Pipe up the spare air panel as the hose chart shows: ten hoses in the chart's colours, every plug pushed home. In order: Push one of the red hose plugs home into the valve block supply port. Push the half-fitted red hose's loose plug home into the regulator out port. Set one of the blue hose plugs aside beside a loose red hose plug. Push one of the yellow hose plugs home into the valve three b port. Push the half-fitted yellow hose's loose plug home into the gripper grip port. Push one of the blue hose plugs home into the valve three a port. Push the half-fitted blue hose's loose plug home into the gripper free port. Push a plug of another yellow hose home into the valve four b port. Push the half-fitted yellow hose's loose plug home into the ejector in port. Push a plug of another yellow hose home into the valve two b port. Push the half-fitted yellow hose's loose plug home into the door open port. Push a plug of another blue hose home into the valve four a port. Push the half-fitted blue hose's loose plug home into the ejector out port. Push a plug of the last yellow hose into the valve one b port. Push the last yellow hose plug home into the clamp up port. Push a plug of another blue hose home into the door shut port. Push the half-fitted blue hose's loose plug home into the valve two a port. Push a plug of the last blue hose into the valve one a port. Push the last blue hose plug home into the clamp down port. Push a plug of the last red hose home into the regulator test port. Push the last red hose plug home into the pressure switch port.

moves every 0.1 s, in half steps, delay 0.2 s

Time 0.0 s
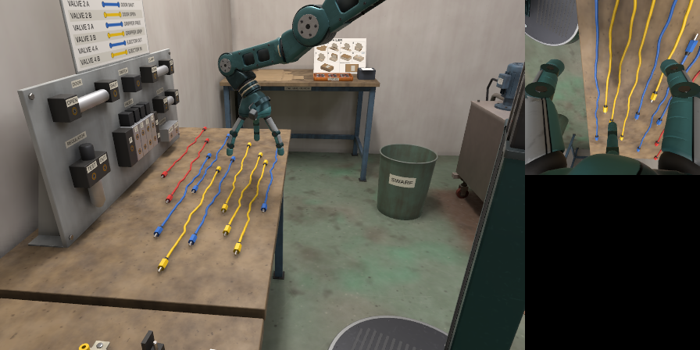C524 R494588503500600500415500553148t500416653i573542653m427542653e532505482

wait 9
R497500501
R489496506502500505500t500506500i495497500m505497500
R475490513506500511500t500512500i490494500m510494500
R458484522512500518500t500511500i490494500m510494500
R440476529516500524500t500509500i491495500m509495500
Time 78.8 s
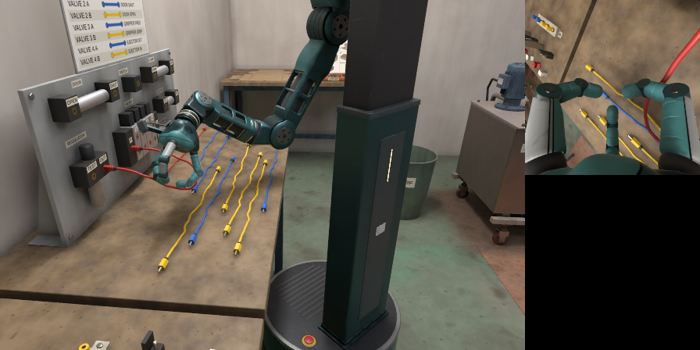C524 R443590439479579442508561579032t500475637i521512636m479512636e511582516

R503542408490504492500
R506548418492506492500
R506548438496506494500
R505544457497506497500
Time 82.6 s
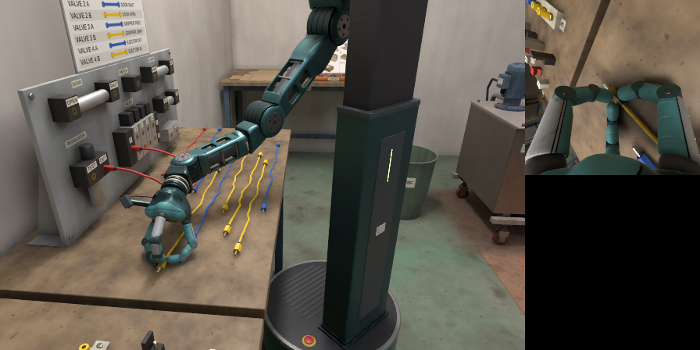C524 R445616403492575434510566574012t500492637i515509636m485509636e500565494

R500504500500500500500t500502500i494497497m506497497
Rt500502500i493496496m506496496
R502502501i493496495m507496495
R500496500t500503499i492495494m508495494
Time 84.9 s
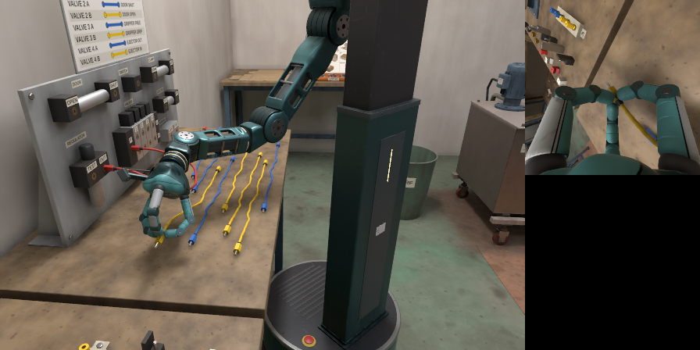C524 R445600408492572431509569572010t500494635i514508636m486508636e503571499

R522432578489500500500
R524438584491502501500
R518446592493502501500
R511454598496504500500
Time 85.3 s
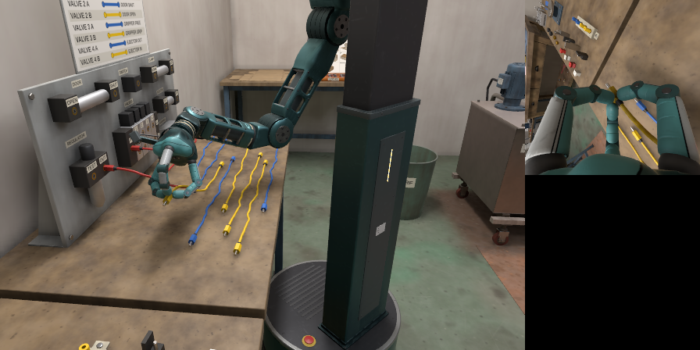C524 R448585423492566425509575565009t500494635i514508636m486508636e508578509

R503462601496506498500
R496468602498508499500
R492476603500508500500
R487480605500510500500t500501500i487493489m512494490
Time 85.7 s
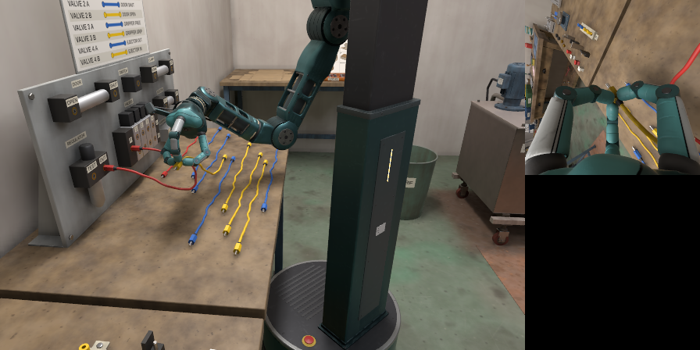C524 R450575445488563424511577562009t500494635i514508636m486508636e513584520

R482486605500512500500
R480490606500512500500
R481494607497512501500i487493489m513494489
R484498606496514505500i487493489m513494490
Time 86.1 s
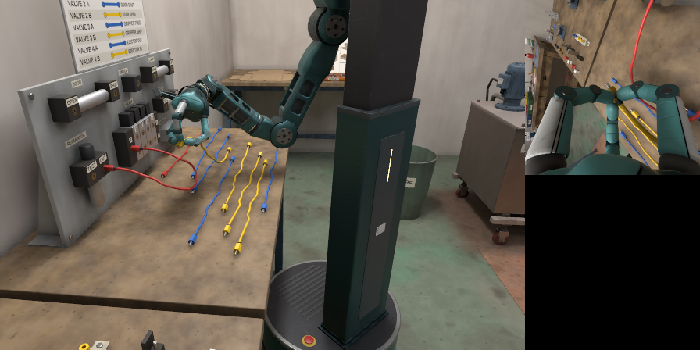C524 R447571468481563425516578561010t500494635i514508636m486508636e514586529

R483504597494520510500i487493489m513494490
R483508584489524517500i487493489m513494490
R483516562488524519500i487493489m513494490
R482522542487526521500i487493489m513494490
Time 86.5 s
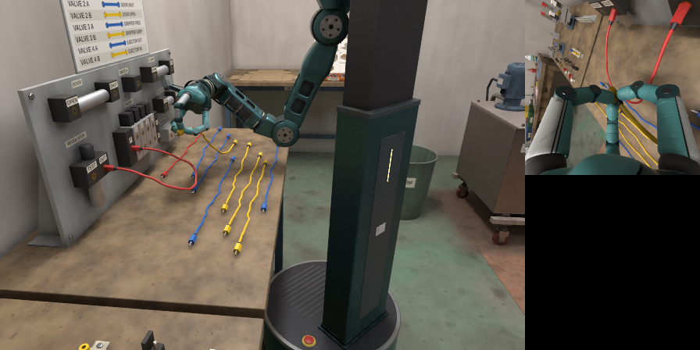C524 R442571490468558425519582555010t500494635i514508636m486508636e518588537

R480530526488528519500i487493489m513494490
R481538520489530515500i487493489m513494490
R483542519492534514500i487493489m513494490
R484542522494536510500i487493489m513494490
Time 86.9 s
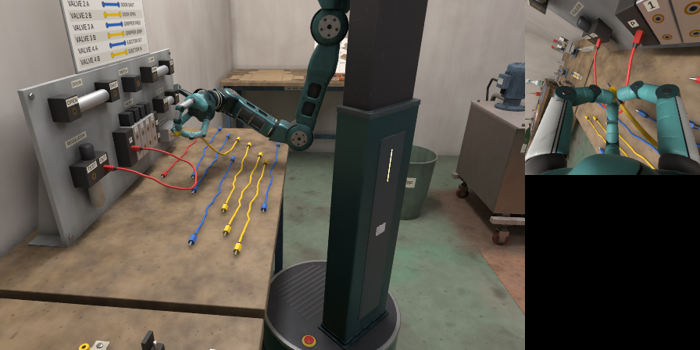C524 R438576499446544429517589542009t500493635i514508636m486508636e531591538

R484542524498536506500i487493489m512494490
R486542524499536502500i487493489m512494490
R486540524500538500500i487493489m512494490
R487536525499538497500i487493489m512494490
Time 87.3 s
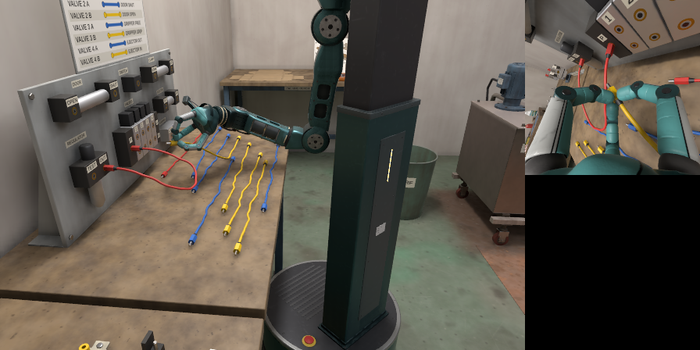C524 R433585504426538445521592534009t500493635i514508636m486508636e543593535

R489532521500536496500i487493489m512494490
R490526520499536493500i487493489m513494490
R489518515496536494500i487493489m513494490
R491510511494536493500m513494490
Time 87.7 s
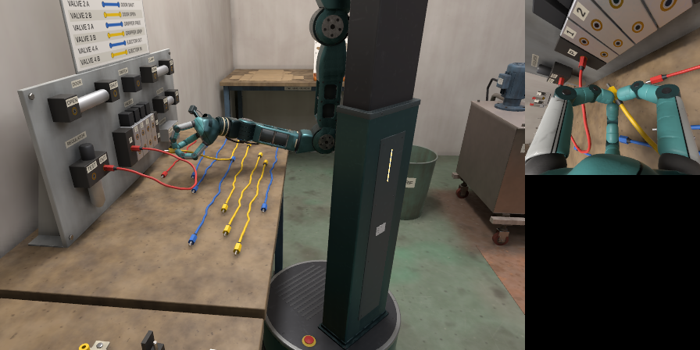C524 R430593509415540467532591526010t500493635i514508636m486508636e550593535

R494504510492536492500m513494490
R495494511491534496500m513494490
R498490516492534494500m513494490
R498488521490534492500m513494490
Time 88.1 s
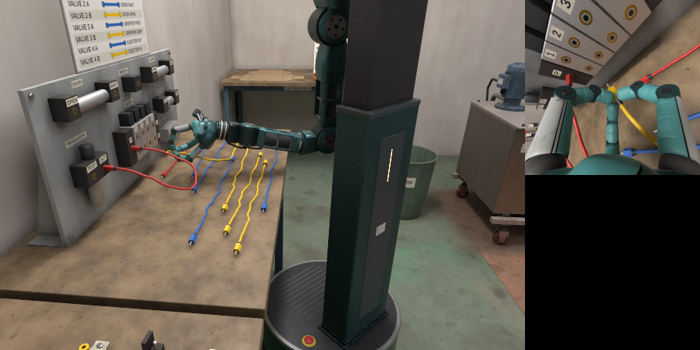C524 R428595513411543488542590511010t500493636i514508636m486508636e552593535

R498492525490532487500m513494490
R499492528494528484500m513494489
R496490526496518483500i487493488m513494489
R488486523498508484500m513494489
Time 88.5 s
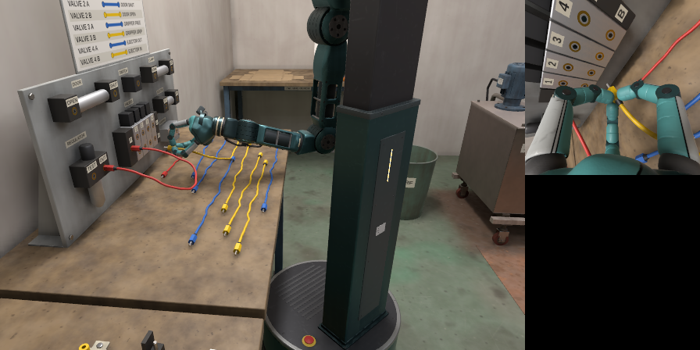C524 R428593518413550506549587494010t500493636i514508636m486508636e548593534

R482486518500502485500m513494489
R478484512501496487500m513494489
R471490507502494490500m513494490
R467496506503494493500m513494490
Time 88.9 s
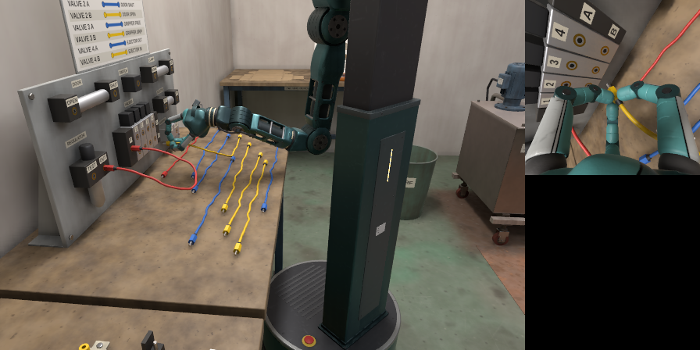C524 R425590523420560510559580490010t500493636i514508636m486508636e542593533

R470502505502496496500m513494489
R479504504m513494489
R490504502i487493488m513494489
Ri487493488m513494489
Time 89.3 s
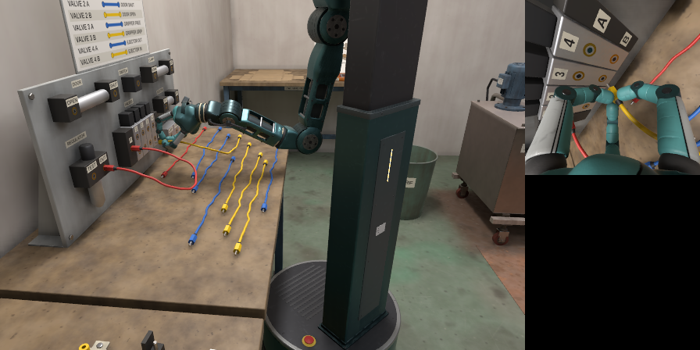C524 R419590524423563508563578494010t500493636i514508636m486508636e535592531

R500500500i487493488m513494489
Ri487493488m513494489
Ri487493488m513494489
Ri487493488m513494489
Ri487493488m513494489
R500498500499500502500m513494490
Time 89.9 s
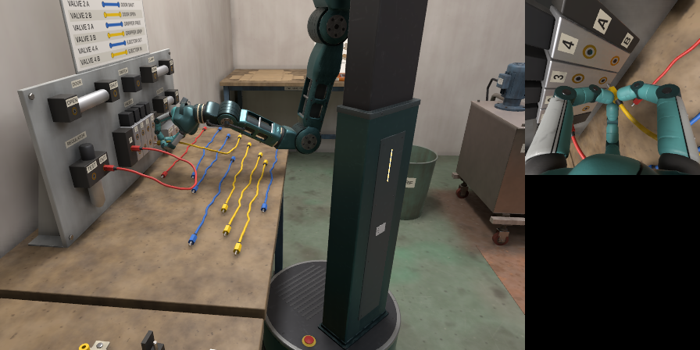C524 R418590524423563508563578494010t500493636i514508636m486508636e534592531

R498496504502502512500i487493488m513494489
R496496505502502520500i486493488m513494489
R495496502502500516500m513494490
R496498500m513494490
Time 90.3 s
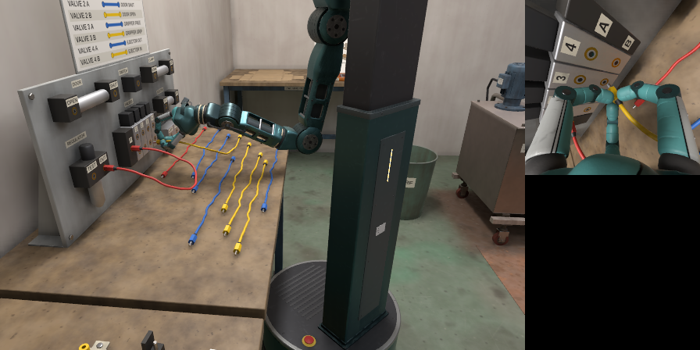C524 R417590525419558509558581494010t500493636i514508635m486508636e535592531

R494498500m513494490
R494502500m513494490
R496504498m513494490
R496504498m513494490
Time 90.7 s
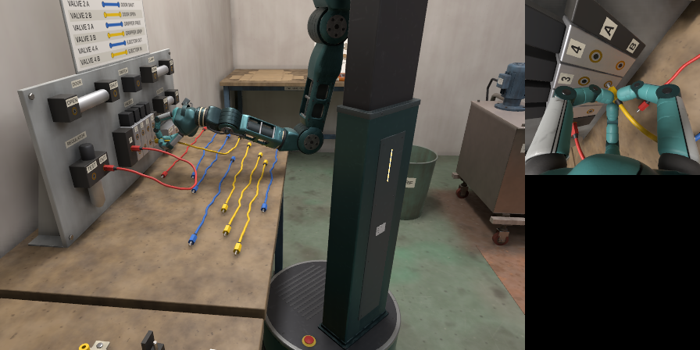C524 R416589524416554509554584494010t500493636i514508635m486508636e536592532

R497504497m513494490
R496504498m513494490
R496502498m513494490
R496500500499500502500m513494490
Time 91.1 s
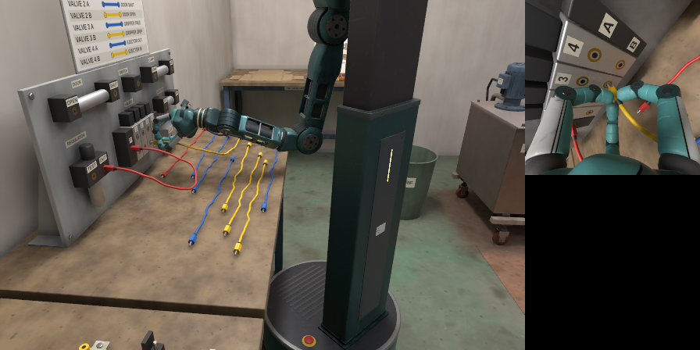C524 R415590524416554509554584494010t500493636i514508635m486508636e535592532

R496500500500500504500m513494490
Rm513494490
R497500501500500504500m513494490
R497500501500500504500m513494490
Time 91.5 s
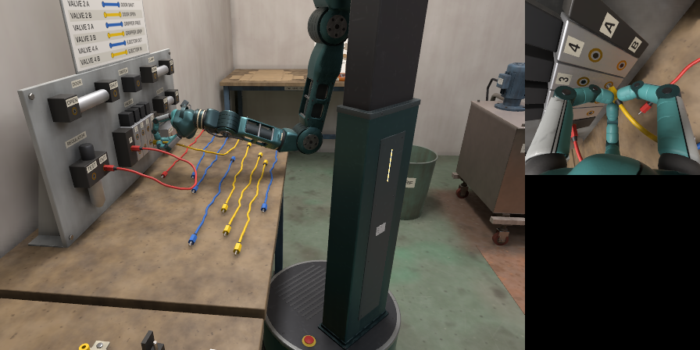C524 R415590524415552509552585494010t500493636i514508635m486508636e535592531

Rm513494490
R497498501501500503500m513494490
Rm513494490
Rm513494490
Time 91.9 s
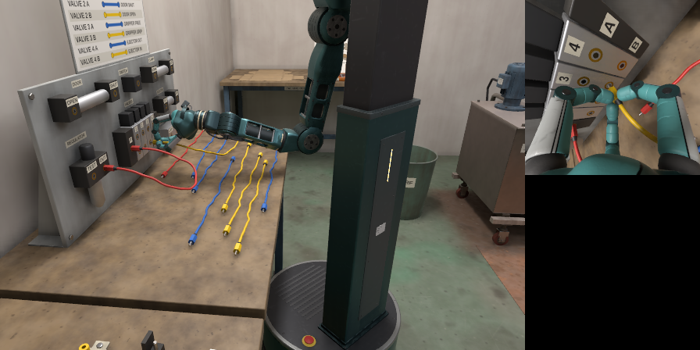C524 R415590524414551509550586494010t500493636i514508635m486508636e535592532

Rt500503499i485492487m515493488
R496500500t500506496i482490483m518491484
R495500502i481490483m519491484
R490502502t500507496m519491484
R488502504m519491484
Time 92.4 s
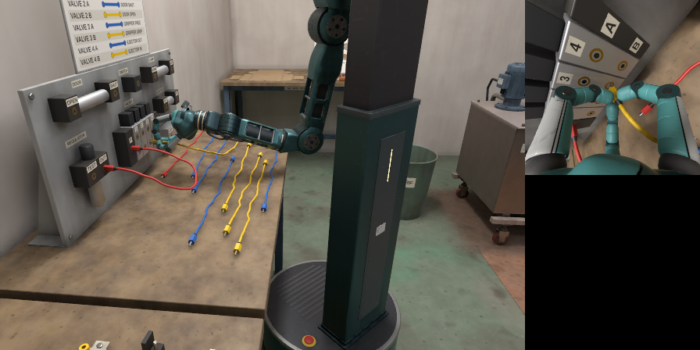C524 R415590524414550509550587495010t500493636i514508635m486508636e536592532

R486502503m519491484
R486502503m519491483
R490502502m519491484
Rm519491484
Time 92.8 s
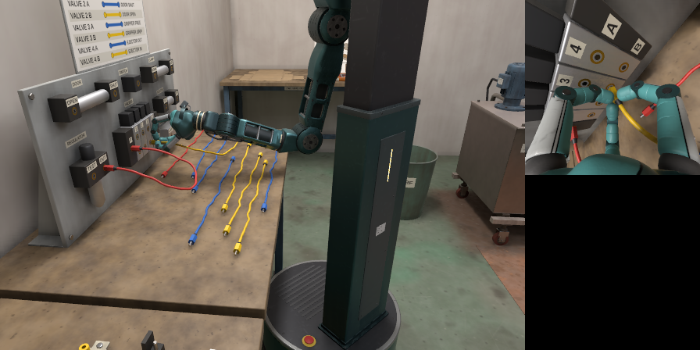C524 R414590524414550509549587495010t500493636i514508635m486508636e535592532

Rm519491484
Rm519491484
Rm519491484
Rm519491484
Rt500505497i485492487m515493488
R493502501t500502499i494497496m506497496
R495502502t500499500i500500501m500500501
R500502500t500498500i501501500m499501500
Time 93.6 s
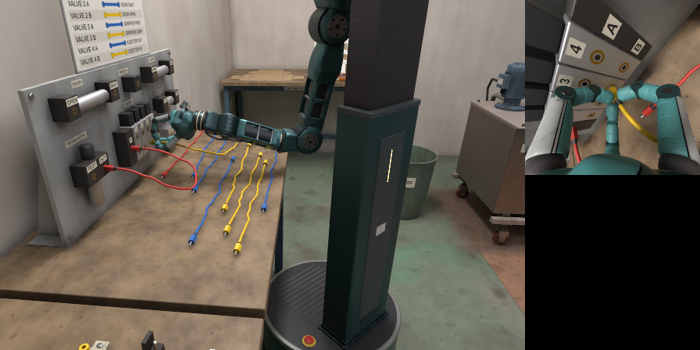C524 R413590524414550509549587495010t500493636i514508635m486508635e534592531

R504504500499500502500t500497500i502501500m498501500
R512506498500502504500t500497501i503501500m497502500
R516508498500502504500t500496500i504502500m496502500
R512506496t500494500i502501500m498501500
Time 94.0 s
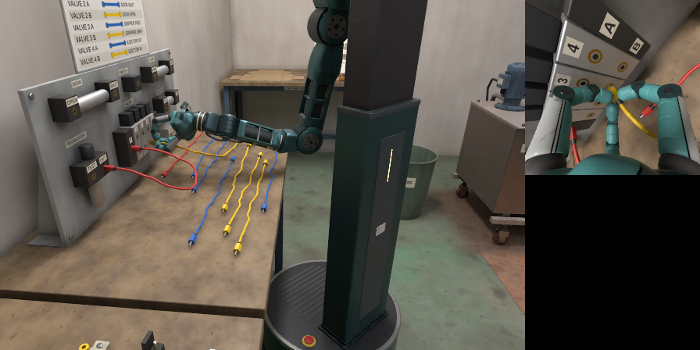C524 R414591524413549510549587494013t500491635i516509636m485509636e535592532

R507506499t500494500i499500500m501500500
Rt500494500
Ri498499501m502499501
hold
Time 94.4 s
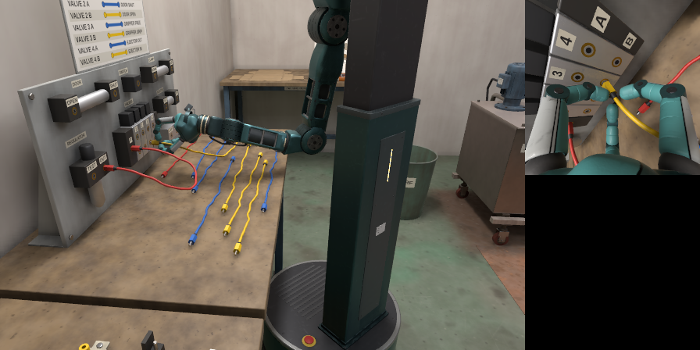C524 R416592524413548510547588494021t500484636i517510636m483510636e538593532

hold
Rt500504501i496498500m504498500
Ri496497500m505497500
Rt500504501i496497500
Rt500502499i496498498m504498498
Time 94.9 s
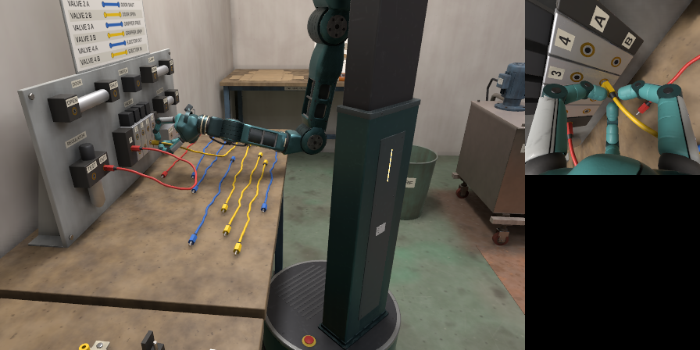C524 R416592524413548510547588494017t500484636i515508637m486508637e538593532

Rt500504497i494497496m506497496
Ri495497497m504498497
Rt500503498
R500500500
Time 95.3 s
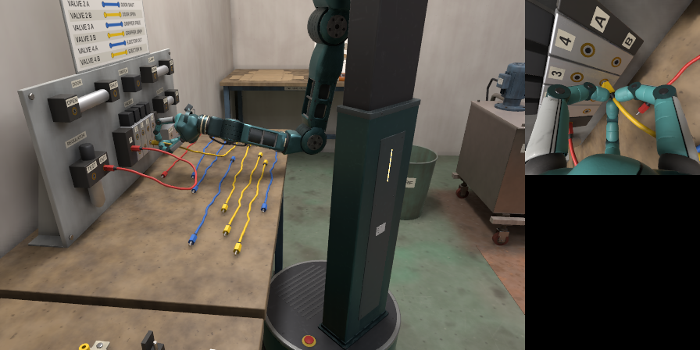C524 R416592524413548510547588494009t500486636i511506636m490506635e538593532

R496500500
R493498501
R488498502
R482498501
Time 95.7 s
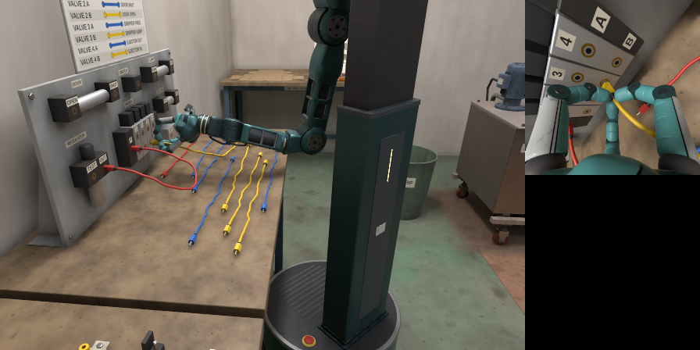C524 R416592524413548510547588494008t500487635i511506636m490506635e538593532

R477500503t500502500m503498499
R472500504i495497498m504498498
R471502503500500500500t500503499m505497498
R469502502t500504499i494496498
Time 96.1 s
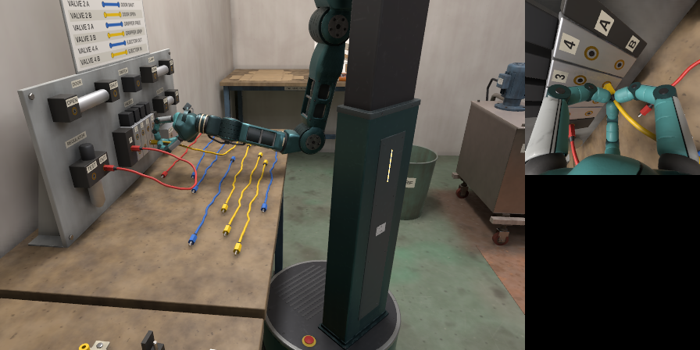C524 R415591524413547510547588494008t500488634i511506634m490506634e536592532

R475500503t500504498i493496497m506496497
R475498503m507496497
Rt500505498i492495497m508495497
R475496503i491495496m509495496
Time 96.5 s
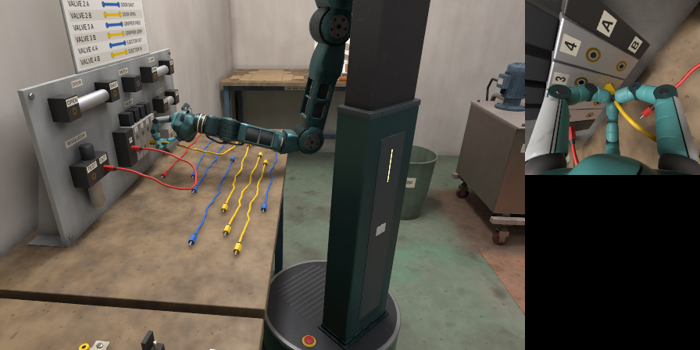C524 R414591524413547510547588494008t500488634i511507634m490506634e535592531

Rt500506497
R475494503i490494495m510494495
hold
R475492503t500507496i488493494m511494494
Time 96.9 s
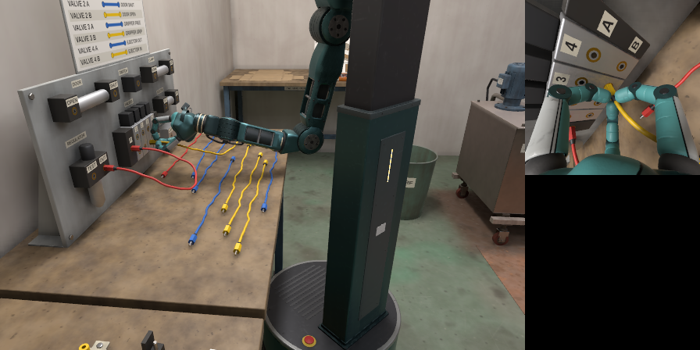C524 R414591524413548510547588494008t500489634i511507634m489506634e535592531

R482492501i488493493m512493493
R491494501
R494496500t500506496i489494494m511494494
Rt500505497i490494495m509495495
